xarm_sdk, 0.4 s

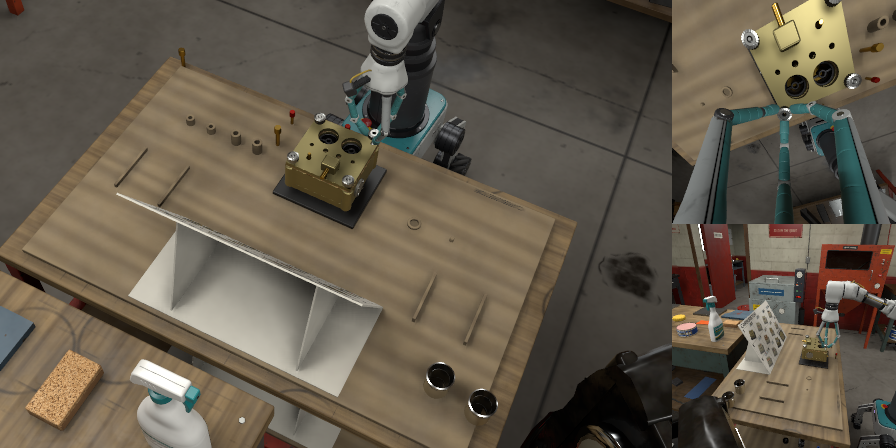R 551 168 145, 0 0 -100, -76 -65 0, 17, tips 0 -14 200, 13 9 200, -12 8 200. Base. Camera 1451 535 1250, -51 -24 -83, -51 86 7
arm.set_servo_cartesian([550.8, 167.9, 144.6, 180.0, 0.0, -49.7])
arm.set_gripper_position(82)
arm.move_thumb(0.0, -14.2, 199.6)
arm.move_index(13.2, 8.6, 199.5)
arm.move_middle(-12.2, 7.9, 199.6)
base.move(0.0, 0.0, 0.0)

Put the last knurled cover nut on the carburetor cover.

arm.set_servo_cartesian([550.5, 168.5, 140.8, 180.0, 0.0, -49.5])
arm.set_gripper_position(7)
arm.move_thumb(0.0, -1.7, 195.9)
arm.move_index(-4.3, -0.9, 192.6)
arm.move_middle(5.6, -2.1, 191.9)
base.move(0.0, 0.1, 0.0)
